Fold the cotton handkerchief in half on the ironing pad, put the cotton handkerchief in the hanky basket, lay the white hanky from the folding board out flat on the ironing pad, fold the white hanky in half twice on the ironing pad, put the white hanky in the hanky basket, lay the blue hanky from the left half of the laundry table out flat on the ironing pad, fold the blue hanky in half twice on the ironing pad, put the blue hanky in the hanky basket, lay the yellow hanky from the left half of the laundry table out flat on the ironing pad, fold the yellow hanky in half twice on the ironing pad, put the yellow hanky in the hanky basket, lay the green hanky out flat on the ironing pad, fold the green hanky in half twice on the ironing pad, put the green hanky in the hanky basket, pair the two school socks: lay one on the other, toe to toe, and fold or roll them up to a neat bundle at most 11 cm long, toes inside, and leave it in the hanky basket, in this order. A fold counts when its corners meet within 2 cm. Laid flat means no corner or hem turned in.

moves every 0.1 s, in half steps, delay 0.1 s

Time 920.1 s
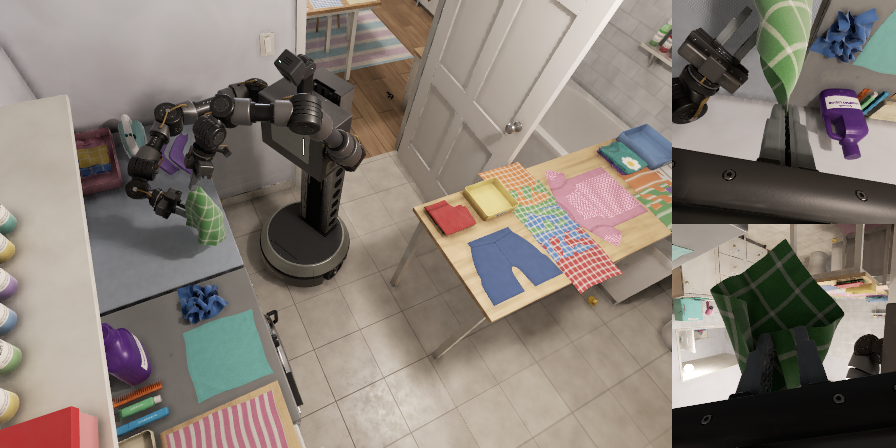C556 R402799454591535478515520597022e366761539 L409750447464588470545488412002e498690476

hold
hold
hold
hold
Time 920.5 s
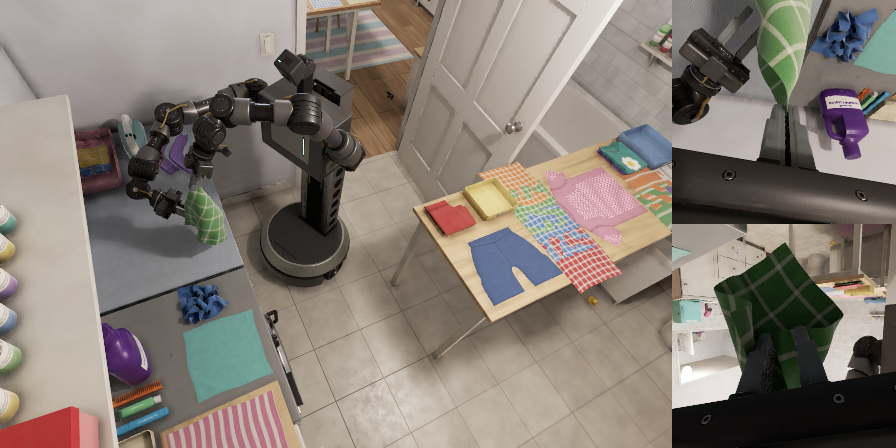C556 R402799454591535479515520597022e367760538 L409750447464588470545488411002e498690476

hold
hold
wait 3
R497498500500500500505
R492496500500500500510
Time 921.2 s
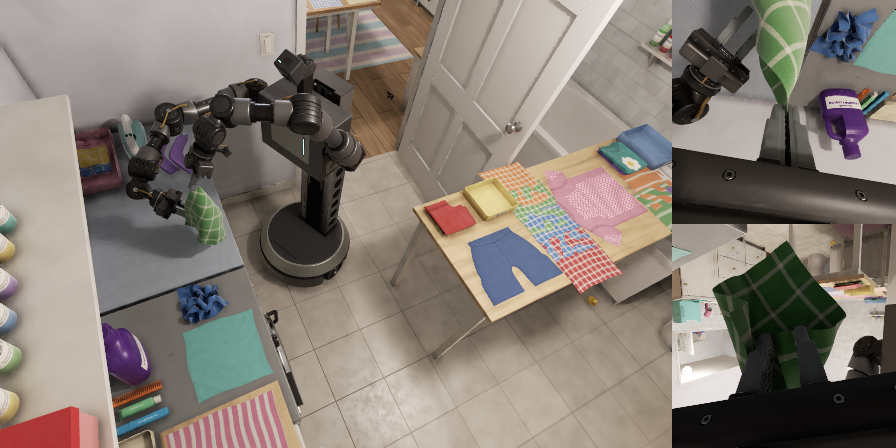C556 R402799454591535479515520597022e367760538 L409750447464588470545488412002e498690476

R490494499
R493496499
hold
hold
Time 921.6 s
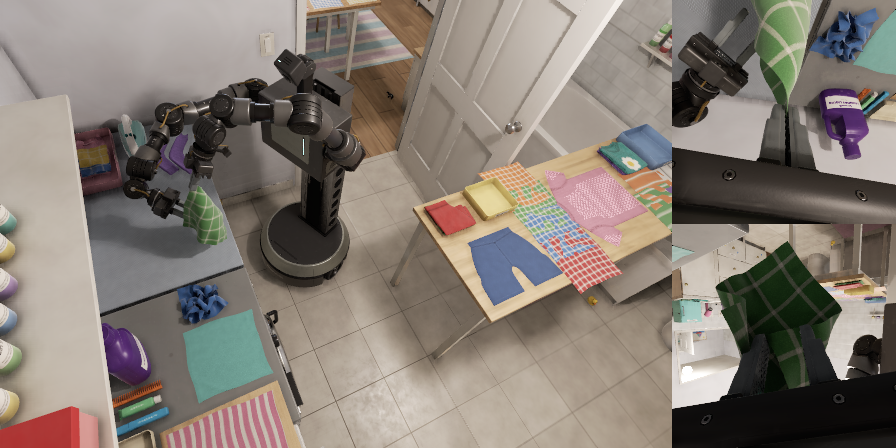C556 R400798454591535479515520597032e367760537 L409750447464588470545488412002e498690476

hold
hold
hold
hold
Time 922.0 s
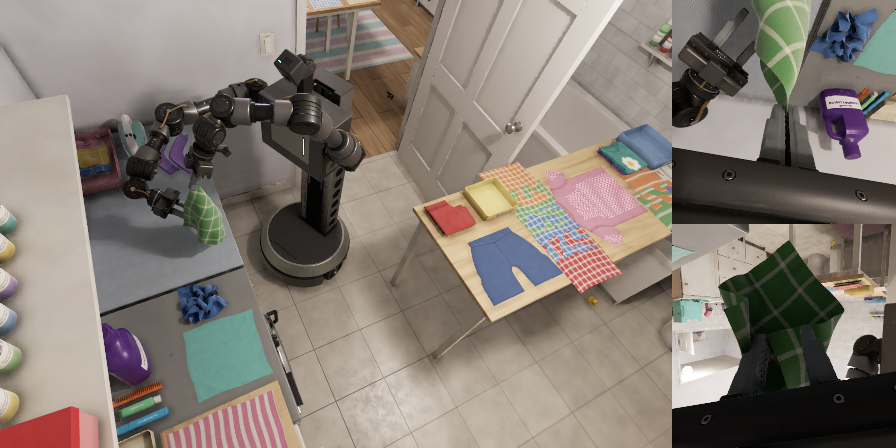C556 R400798454591535479515520597032e367760537 L409750447464588470545488412002e498690476

hold
hold
hold
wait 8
L500500500500506500500
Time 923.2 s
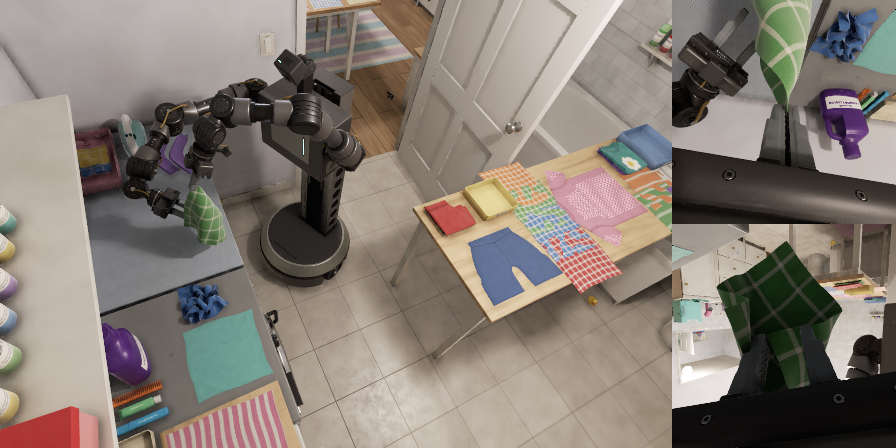C556 R400798454591535479515520597032e367760537 L409750447464588470545488412002e498690476

R500498500 L500500500497510500500
L500500500497516500500
L501498501499520499500
R501498501 L501498501499522499500
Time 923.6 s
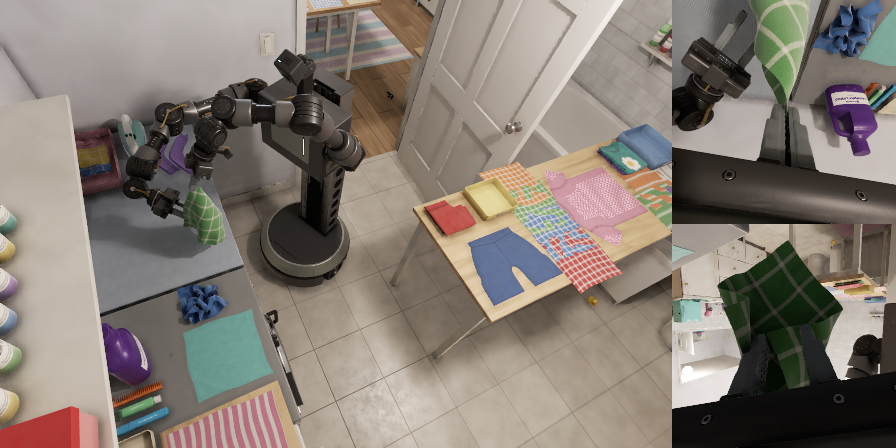C556 R400798454591535479515520597032e367759537 L408750447462588472537487408002e499690475

L500500500497522500500
L500500500497522500500
R500498500 L500500500497522497500
L500500500497520497500
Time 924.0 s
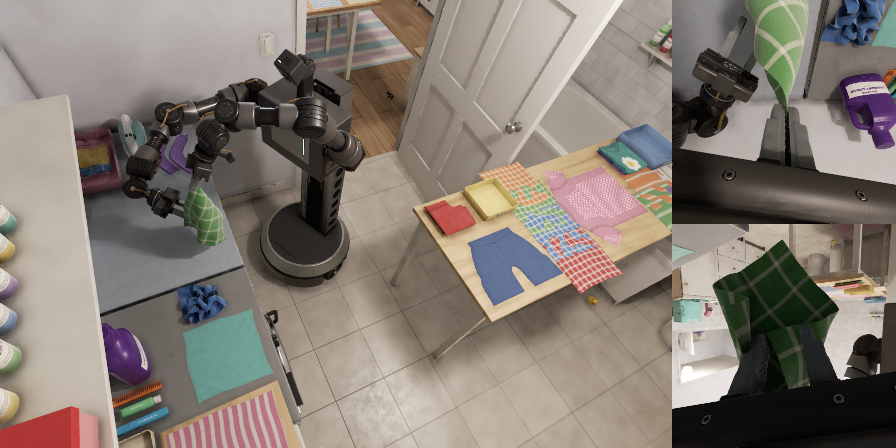C556 R400798454591535479515520597032e367759538 L409750447459588476522485404002e502690472

L500500500499520499500
R499498501 L501500501499522499500
L503500500497522500500
R500498500 L500500500497522500500
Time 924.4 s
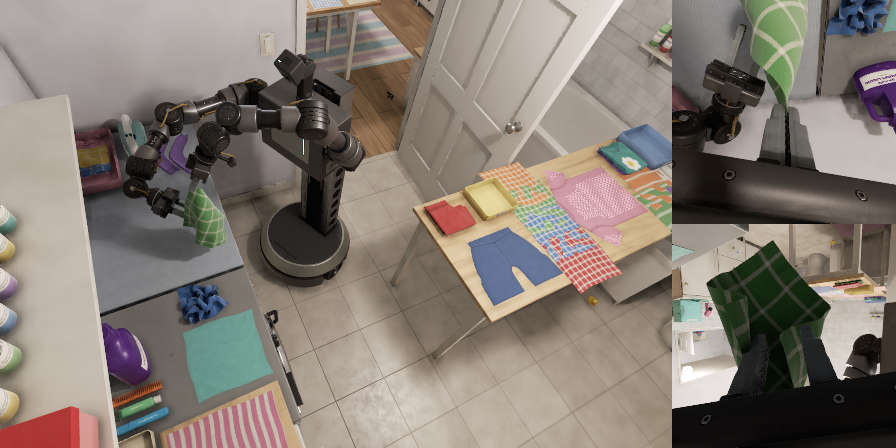C556 R400797454591535479515520597032e367759538 L409750447457588481508483402002e504690471

L500500500497522497500e506508483
R500498500 L500498500497520497500
R500498500 L500500500499516499500
L501500501497512500500
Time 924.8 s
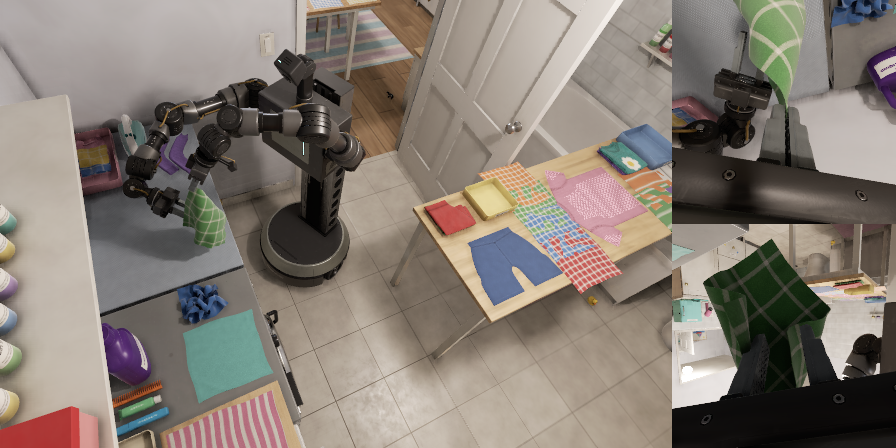C556 R400797454591535479515520597032e367759538 L409750447455588486493481402002e505691468

L501500501499508501500
L501498501500506500500
hold
hold
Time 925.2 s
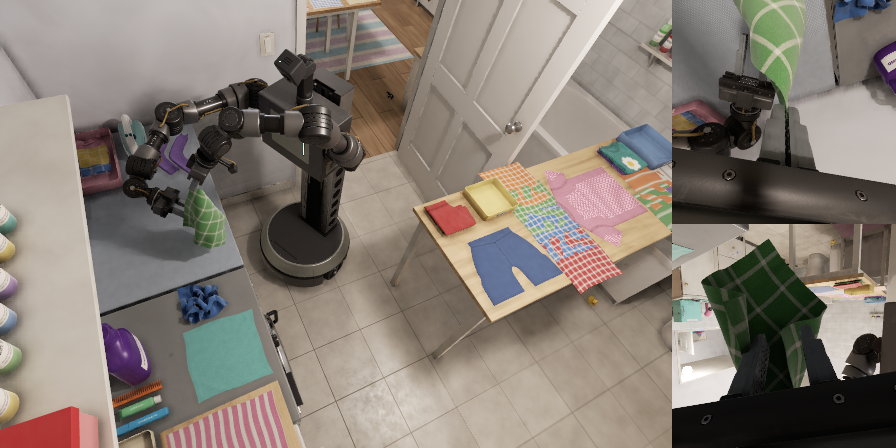C556 R400797454591535479515520597032e367759538 L409750447454588488487480403002e506691467

hold
hold
hold
hold
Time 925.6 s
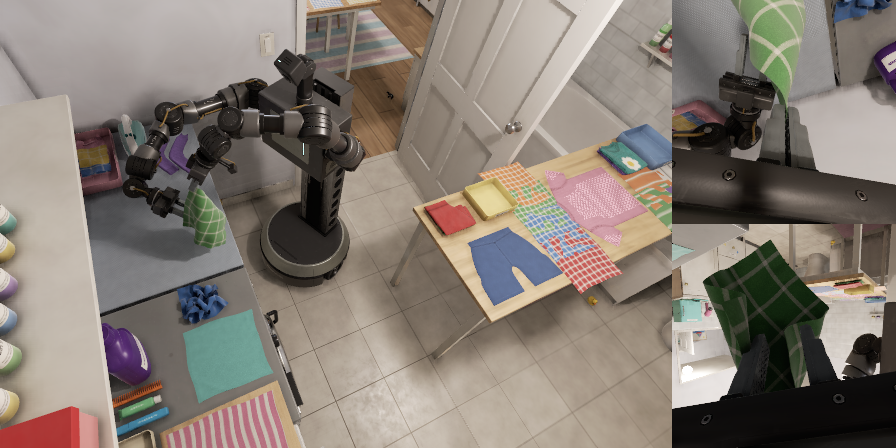C556 R400797454591535479515520597032e367759538 L409750447455588488487480403002e506691467

hold
L500498503
hold
hold
L500500500
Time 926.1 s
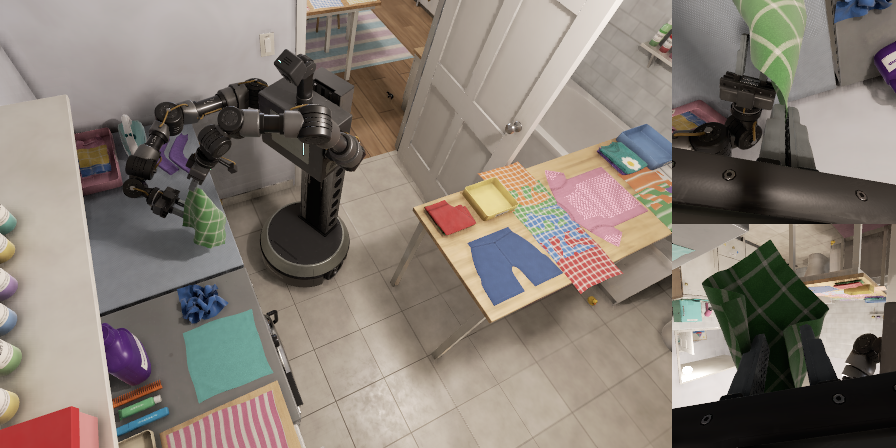C556 R400797454591535479515520597032e367759538 L409750447455588488487480403002e506691467

hold
hold
hold
hold
hold
